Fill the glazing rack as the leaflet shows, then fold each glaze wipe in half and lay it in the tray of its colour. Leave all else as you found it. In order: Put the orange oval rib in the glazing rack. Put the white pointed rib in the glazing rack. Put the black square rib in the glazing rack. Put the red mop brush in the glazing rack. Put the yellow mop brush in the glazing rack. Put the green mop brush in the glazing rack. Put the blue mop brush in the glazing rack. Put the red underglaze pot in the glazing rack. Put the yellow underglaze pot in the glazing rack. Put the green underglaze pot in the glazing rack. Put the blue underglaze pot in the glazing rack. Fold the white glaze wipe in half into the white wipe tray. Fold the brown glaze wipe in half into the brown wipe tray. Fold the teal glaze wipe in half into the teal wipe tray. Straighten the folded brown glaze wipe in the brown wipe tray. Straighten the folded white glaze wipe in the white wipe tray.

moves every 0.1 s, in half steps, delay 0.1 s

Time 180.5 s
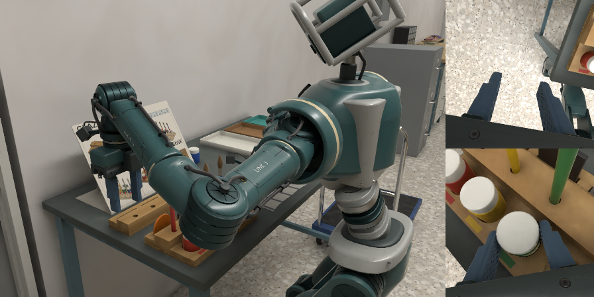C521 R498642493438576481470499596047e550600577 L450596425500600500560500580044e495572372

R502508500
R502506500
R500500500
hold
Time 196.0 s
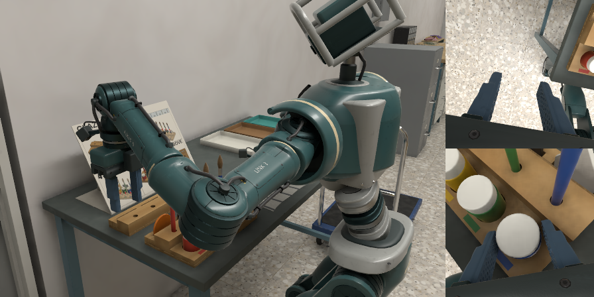C521 R508644507439576479467500594053e565598591 L450596425500600500560500580044e495572373

R518458521502500498500
R523452539503502493503
R527458562504502487500
R527472575505504483495
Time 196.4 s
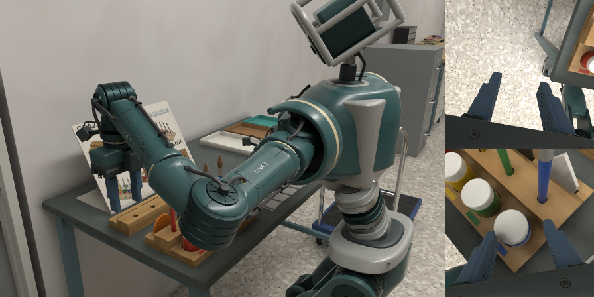C521 R513634515443580481468500595056e569589597 L450596425500600500560500580044e495572373

R518480580503512481500
R511484575501520480497
R501486565501526480500
R497488555499530480500
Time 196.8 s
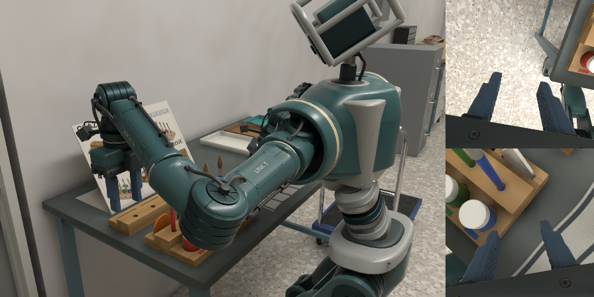C521 R516631529451586487478502597048e578581602 L450596425500600500560500580044e495572373

R494488546497532482500
R493490542497532482500
R490494536497532482500
R490494534495532485497
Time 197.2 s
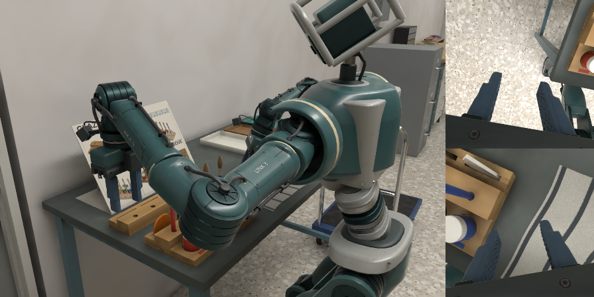C521 R514628540462593496504506600048e579577603 L450596425500600500560500580044e495572373

R489494532495532485507
R489496532495534485500
R489498528497534484500
R489496528498532486500
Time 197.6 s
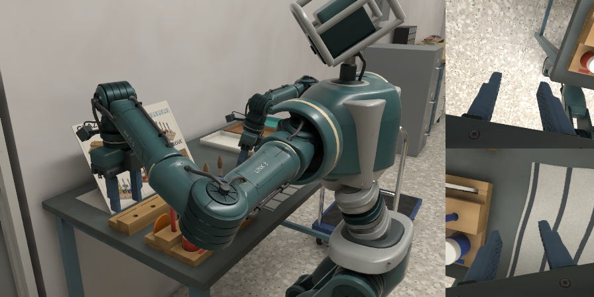C521 R512627546473596500528508596045e577575603 L450596425500600500560500580044e495572373

R489494528496532487500
R491494528496534487497
R488494526495534485507
R488494524495532485500
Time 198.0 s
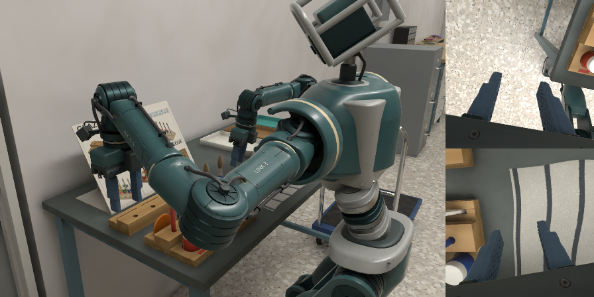C521 R510626551482598503548507587042e575574602 L450596425500600500560500580044e495572373

R488496526496532487500
R490496526498534486500
R490494526498532486500
R490494522496528487503
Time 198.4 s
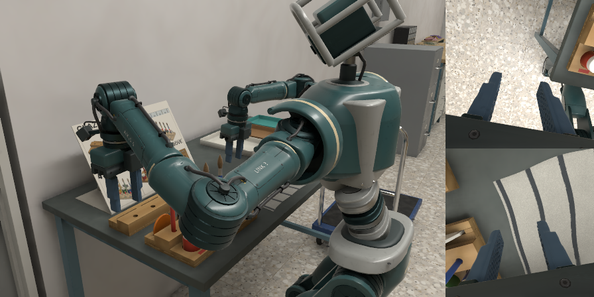C521 R508625557493600503568503573042e572574601 L450596425500600500560500580044e495572373

R493496517496522490500
R496498513499516492495
R497498507499508496500
hold
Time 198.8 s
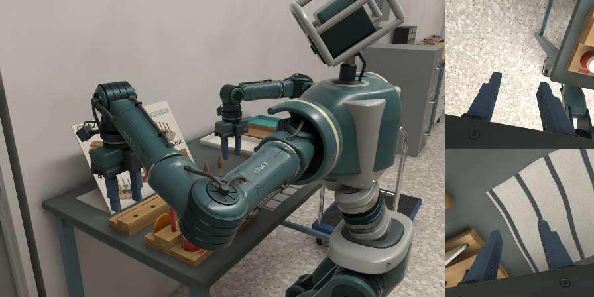C521 R507625560500600501578499562040e570573600 L450596425500600500560500580044e495572373

R500500500
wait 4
B500497501
B500494502
B500490504
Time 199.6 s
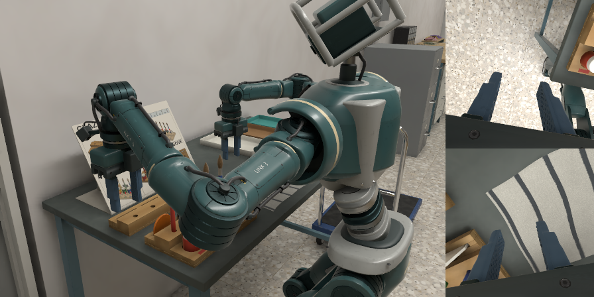C521 R507624560500600501578499562040e570573601 L450596425501600500560500580044e496572373

B499487505
B499484506
B499481506
B499479507
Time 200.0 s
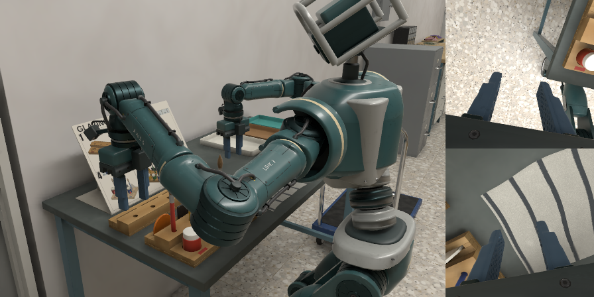C521 R509624564500600501577499563040e572573605 L455596427500600500558500581044e502572377

B499476509
B499473510
B499471511
B499469511
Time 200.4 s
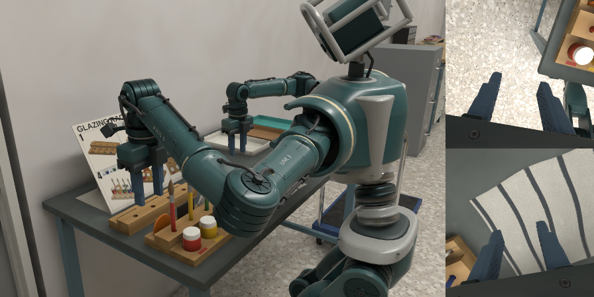C521 R514624570500600501576499565040e576573614 L463596432501600500556500583044e511572383

B499467512
B499464513
B499462514
B498461514
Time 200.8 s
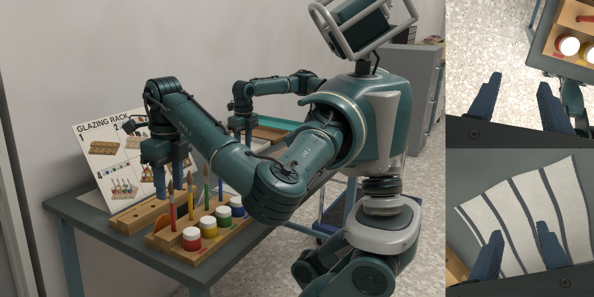C521 R519624579500600501573499568040e580573625 L473596439501600500553500585044e524572392

B498461514
B499461514
B499460515
B499459515
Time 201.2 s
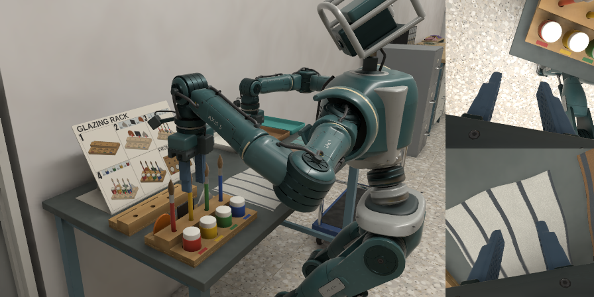C521 R525624589500600501570499571040e584573638 L485596448500600500550500587044e538572403

B498459515
B498459515
B499460514
B499460514
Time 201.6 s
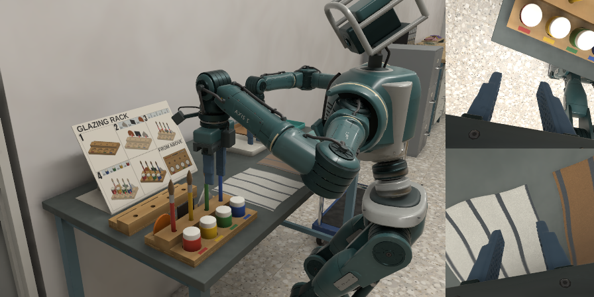C521 R531624600500600501567499574040e588573651 L498596457500600500546500589044e552572414

B499461514
B499462514
B499464513
B498466512
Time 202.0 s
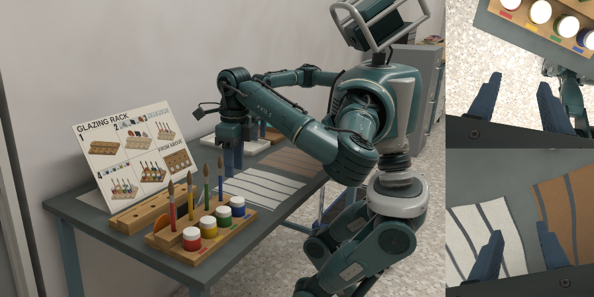C521 R536624609500600501565499576040e590573661 L507596466500600500543500590044e561572423

B498468512
B499470511
B499473510
B499476509
